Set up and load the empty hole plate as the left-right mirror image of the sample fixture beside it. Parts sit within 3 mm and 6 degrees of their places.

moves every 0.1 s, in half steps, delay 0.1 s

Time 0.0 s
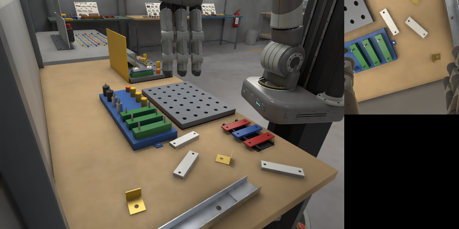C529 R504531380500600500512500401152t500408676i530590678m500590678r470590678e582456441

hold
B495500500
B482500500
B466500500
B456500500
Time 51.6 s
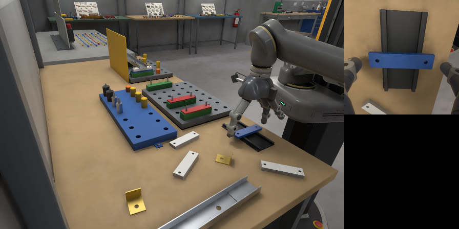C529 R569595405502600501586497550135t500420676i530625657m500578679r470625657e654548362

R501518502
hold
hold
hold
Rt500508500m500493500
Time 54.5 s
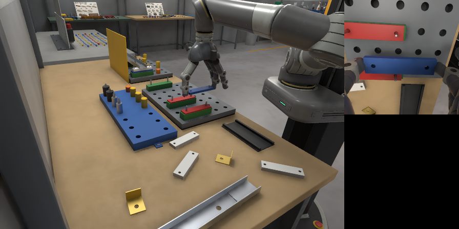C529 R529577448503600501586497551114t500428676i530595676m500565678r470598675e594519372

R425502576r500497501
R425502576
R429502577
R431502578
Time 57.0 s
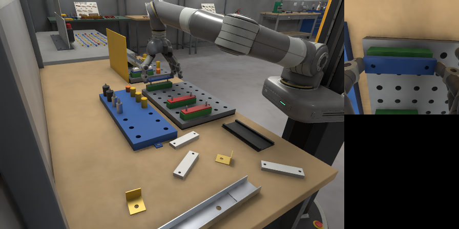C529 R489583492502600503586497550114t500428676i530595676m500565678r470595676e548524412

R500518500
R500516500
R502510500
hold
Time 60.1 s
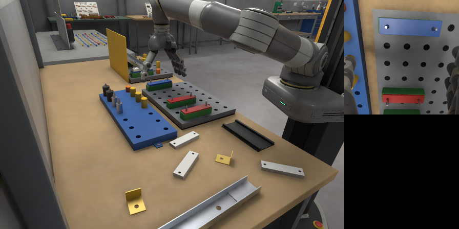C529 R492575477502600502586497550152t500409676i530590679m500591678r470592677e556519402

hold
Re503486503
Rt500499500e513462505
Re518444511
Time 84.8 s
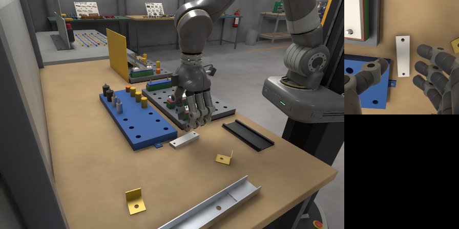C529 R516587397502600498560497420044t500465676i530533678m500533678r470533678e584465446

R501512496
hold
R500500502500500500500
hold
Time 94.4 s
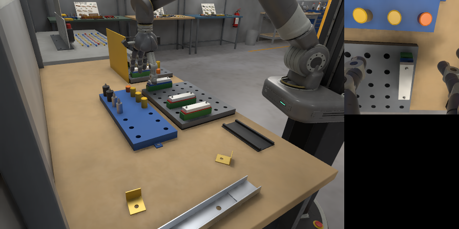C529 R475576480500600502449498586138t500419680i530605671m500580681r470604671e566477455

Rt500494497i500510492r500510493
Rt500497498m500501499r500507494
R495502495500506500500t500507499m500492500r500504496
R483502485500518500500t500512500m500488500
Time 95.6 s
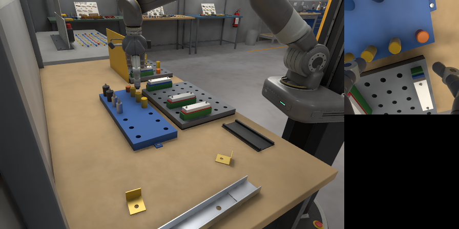C529 R464578470500600504485496599110t500428676i530625657m500562678r470619662e558485448

R482504481502520500500t500509500m500488500
R492502490t500509500m500488500
Rt500509500m500488500
Rt500509500m500488500
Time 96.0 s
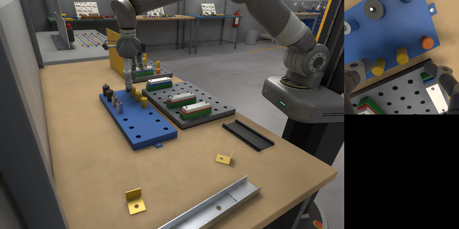C529 R460579466500600505499495600089t500437676i530625657m500549678r470619662e555489446

Rt500510500m500488500
Rt500510500m500490500
Rt500511500m500495500
Rt500512500m500497500
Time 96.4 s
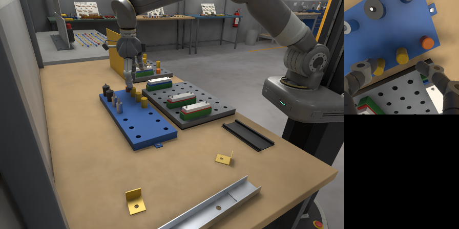C529 R460579466500600504499496600061t500448676i530625657m500533678r470619662e555489446

Rt500512500
R500504500t500512500
R501522502t500503499i500499501m500495499
R501540504t500509497i500494505m500483495r500502498
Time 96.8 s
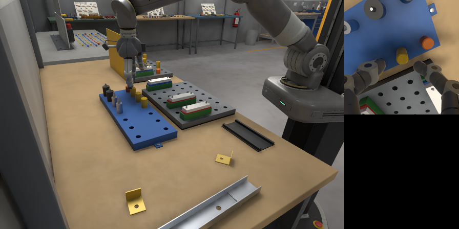C529 R460579466500600504499496600045t500462676i530625657m500530678r470619662e555489446

R501542502t500502500i500499500m500498500r500505495
R502532500t500509499i500497503m500492498r500503497
R502518500t500501501i500504497m500510503r500509492
hold
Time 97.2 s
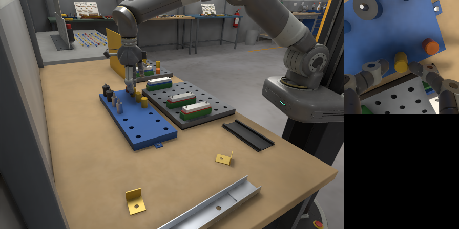C529 R461587467500600504499496600032t500467675i530622659m500522676r470618663e554491446

Rm500510502r500508493
Rm500504501r500503497
Rt500504501m500494500r500500499
Rt500511501m500487500r500499500
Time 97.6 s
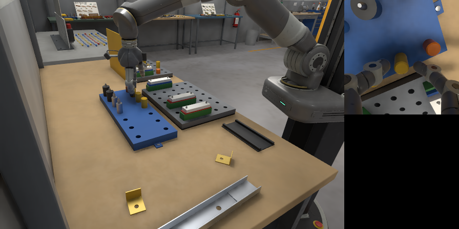C529 R461588467500600504499496600039t500468675i530625657m500531678r470625656e554491446

Rt500508500m500492499
Rt500506498i500499501m500492497r500499502
Rt500510496i500495504m500484494r500497503
Rt500516494i500492507m500476490r500493506
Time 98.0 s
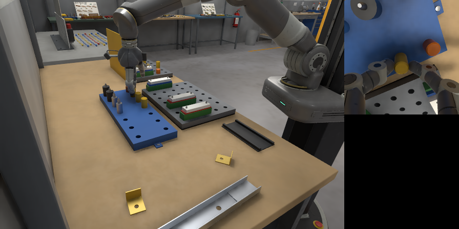C529 R461588467500600504499496600022t500476676i530625657m500521678r470624657e554491446

Ri500492506m500477491r500493506
Ri500492506r500492506
R500492500i500492506r500492506
R502466500i500492505r500492506
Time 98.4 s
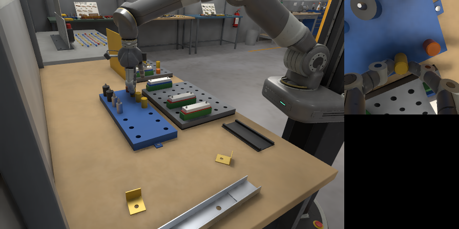C529 R461588467500600504499496600019t500477675i530616664m500519677r470618663e554491446

R515442500i500492505r500492505
R548440498i500492505r500492505
R580454495i500492505r500492505
R597470493r500492505
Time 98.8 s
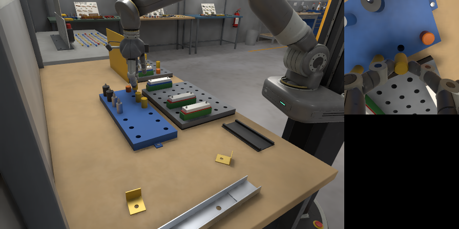C529 R465578467500600504499496600019t500477675i530606671m500519677r470607670e560484445

R601482492
R601490492
R603492493
R601490492
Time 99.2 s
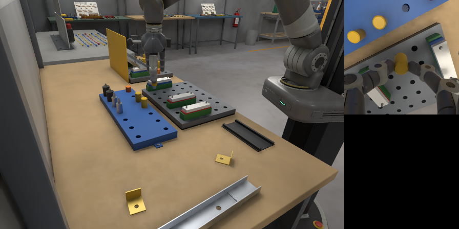C529 R487573465499600504499496600018t500477675i530600675m500519677r470599675e578468444

R599488492
R599488492
R601488492
R602488495
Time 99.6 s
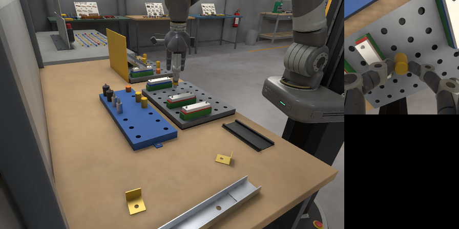C529 R510571463499600504499496600018t500477675i530600675m500519677r470599675e598458447

R600496494
R586524493
R564552491
R532562496
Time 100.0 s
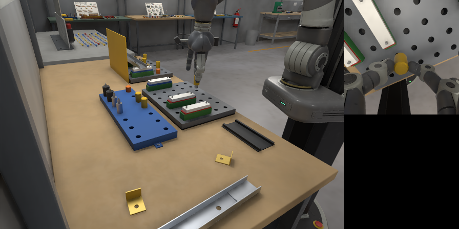C529 R531572462499600504499496600018t500477675i530600675m500519677r470599675e617453455

R510556500
R501532502
hold
hold
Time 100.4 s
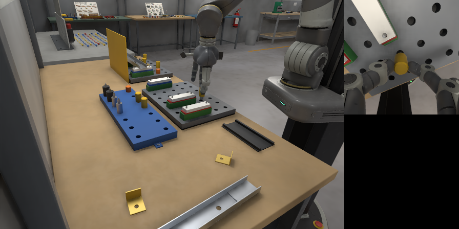C529 R535583461500600505499495600018t500477675i530600675m500519677r470599675e613454453

hold
R499500498498502500500
R497502497
R498508500
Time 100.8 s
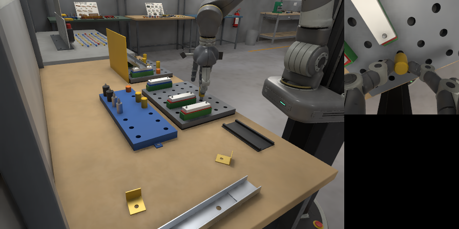C529 R535583461500600504499496600018t500477675i530600675m500519677r470599675e613454453

R498514501
R500510502
R500504500
hold
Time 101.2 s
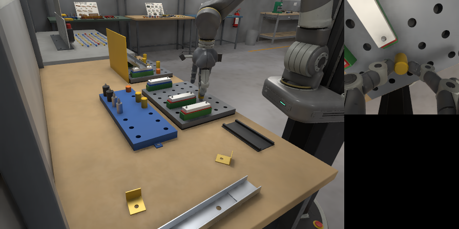C529 R535585461501600504500496600018t500477675i530600675m500519677r470599675e611454452

hold
R500512500
R500522500
R500516498
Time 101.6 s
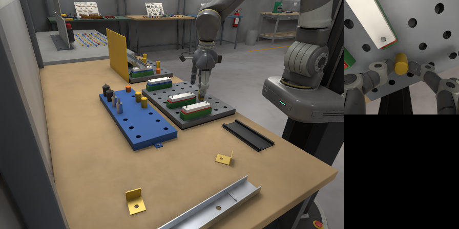C529 R535587461500600504500496600018t500477675i530600675m500519677r470599675e610454452

hold
hold
hold
Rt500511496m500483494
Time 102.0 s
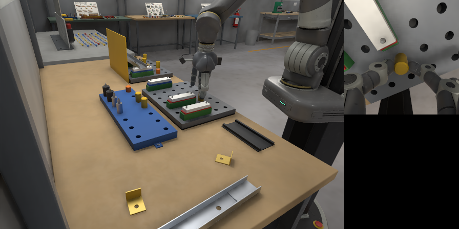C529 R535589461500600504500496600018t500477675i530600675m500519677r470599675e609455451

Rt500504499m500494499
Rt500499500m500501500
Rt500498500m500502500
Rt500497500m500503500
Rt500496500m500503500
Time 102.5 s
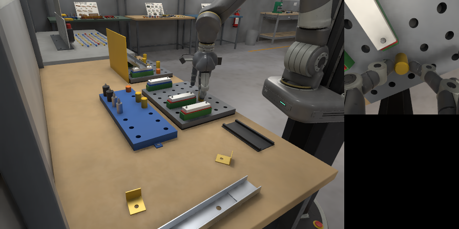C529 R535589461500600504500496600022t500476675i530600675m500522678r470599675e609455451

Rt500493500i500512492m500507500r500513492
Ri500518488r500519488
Ri500519487r500519487
Ri500514490m500502500r500512491
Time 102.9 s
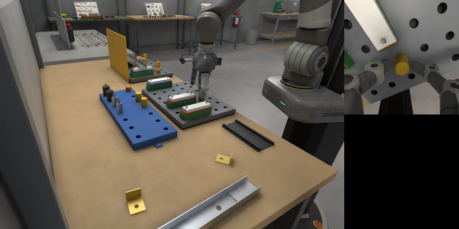C529 R535589461500600504500496600034t500470675i530609669m500527678r470609669e609455451

R500496500i500508493
R498470500i500504496m500501500r500505496
R492446498i500503497r500505496
R464446487
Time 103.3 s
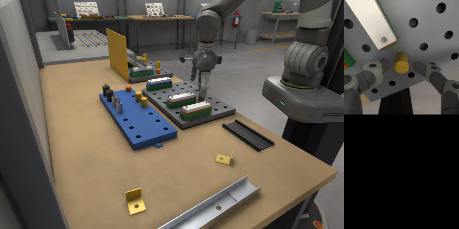C529 R535586461500600504500496600038t500468675i530620661m500529678r470621661e611454452

R432464477r500502498
R415484470i500505496r500502498
R413494470r500503497
R411494469i500503497e430526458
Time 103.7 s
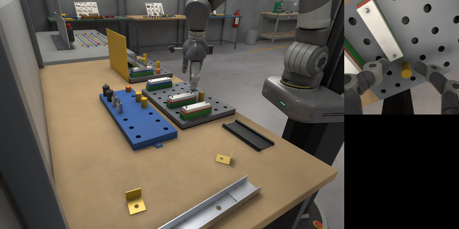C529 R522577456501600504500496600038t500468675i530622660m500530678r470622659e605456449

R411496469
R411498468
R410498471
R410498471
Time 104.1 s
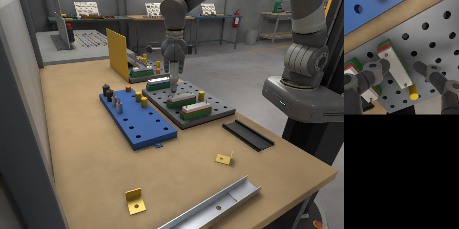C529 R502576449501600504500496600038t500468675i530625657m500530678r470622659e589463440

R410498471
R414498472
R422498474
R453500482
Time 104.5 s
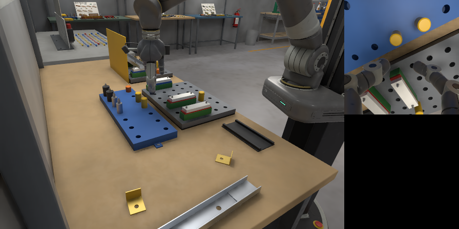C529 R482576443501600504500496600038t500468675i530625657m500530678r470622659e574473435

hold
hold
R501498502
hold
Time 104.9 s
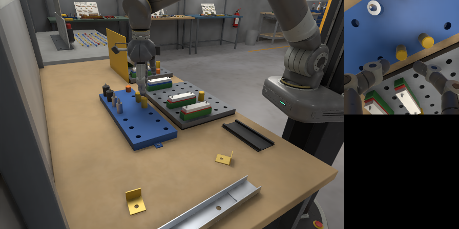C529 R476576441501600504500496600038t500468675i530625657m500530678r470622659e570477434

hold
R500528500
R500556500
R498560501
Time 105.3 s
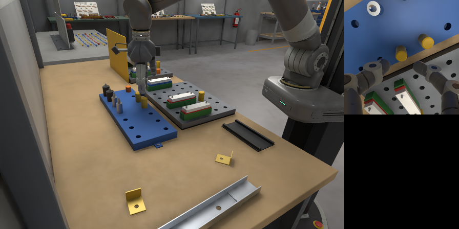C529 R476578441500600504500496600038t500468675i530625657m500530678r470622659e569477434

R500544502
R501522502
R500506500
hold
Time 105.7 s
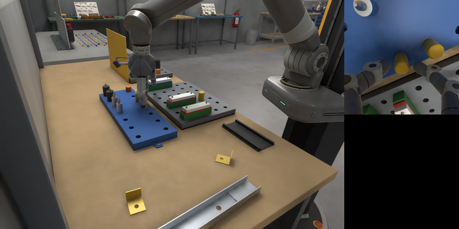C529 R476588441501600504500496600038t500468675i530625657m500530678r470622659e566480434

hold
Rt500507500m500492500r500502498
Rt500511500m500489500
Rt500504500m500497500
Rt500504499i500498502m500494498r500502498
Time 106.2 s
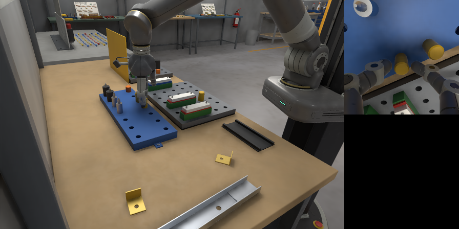C529 R476588441500600504500496600028t500473675i530625657m500524678r470622660e566480433

Rt500510497i500493506m500485495r500499501
Rt500516495i500493506m500476491r500495504
Ri500492506r500493506
Rt500515494i500492506m500478491r500492506
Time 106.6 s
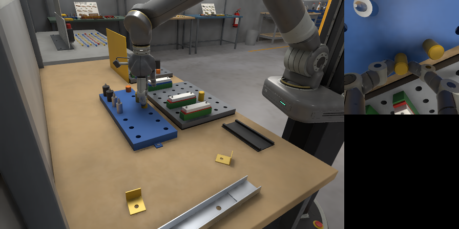C529 R476588441500600504500496600019t500477675i530620661m500519677r470619662e566480433

Ri500492506r500493505
Rt500515495i500492505r500495503
R500482500i500492505r500499501
R500448500i500492505
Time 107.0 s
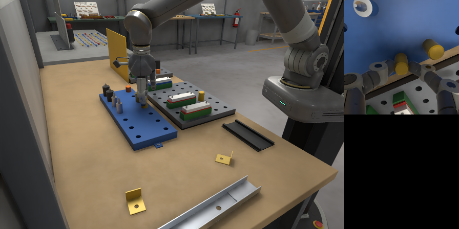C529 R476588441500600504500496600018t500478675i530612667m500520677r470608670e566480433

R516432512i500492505r500503498
R543442535i500492504
R565464555
R577488565500500500500
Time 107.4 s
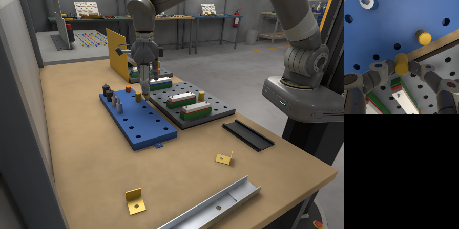C529 R480576445500600504500496600018t500478675i530600674m500520677r470606672e573474436

R582502568i500496501
R583508570
R583508570
R586506569
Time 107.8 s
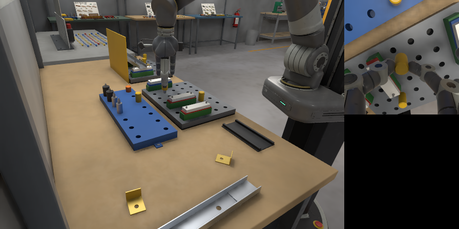C529 R498576460499600503500497600018t500478675i530595676m500520677r470605672e586464443

R587506571
R585510571
R584510568
R580508567
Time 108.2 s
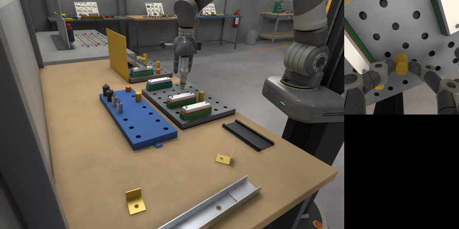C529 R517578475499600503500497600018t500478675i530594676m500520677r470605672e599457451

R566512558
R545524542
R523524522502500499500
R508512508
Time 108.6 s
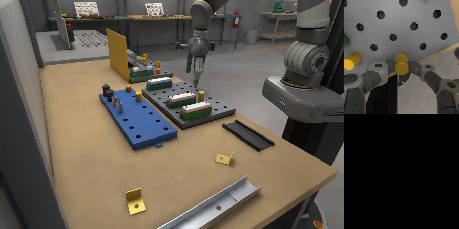C529 R532581488499600503500497600018t500478675i530594676m500520677r470605672e607455456

hold
hold
hold
R500502498
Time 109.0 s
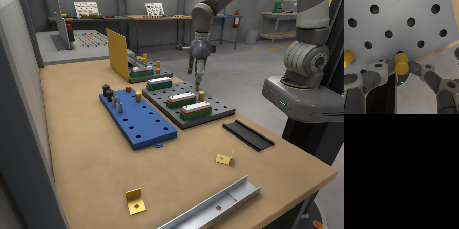C529 R533583489500600504500496600018t500478675i530594676m500520677r470605672e607455456

R500506498499498498500
R499512498
R498516500498500500500
R500512500
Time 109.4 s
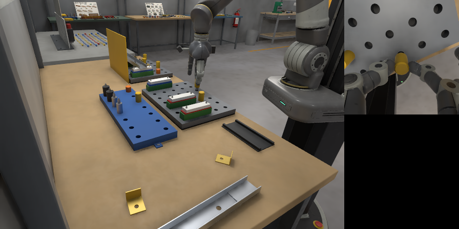C529 R533584489501600504499496600018t500478675i530594676m500520677r470605672e605455455

hold
hold
hold
R502510500
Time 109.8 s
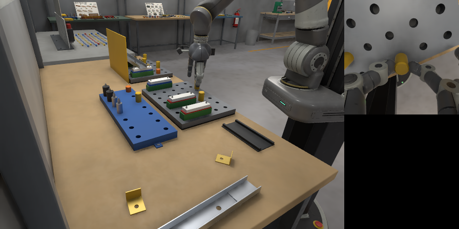C529 R533586489501600503499497600018t500478675i530594676m500520677r470605672e603456455

R502522500
R500516500
hold
hold
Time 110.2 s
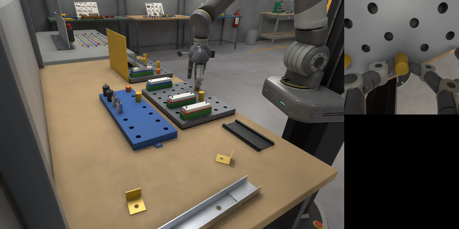C529 R533589489501600503499497600018t500478675i530594676m500520677r470605672e602456455

Rt500511496m500483494r500502499
Rt500504499m500494499r500501500
Rt500499500m500501500
Rt500498500m500502500
R500504500t500497500m500503500
Rt500496500m500503500
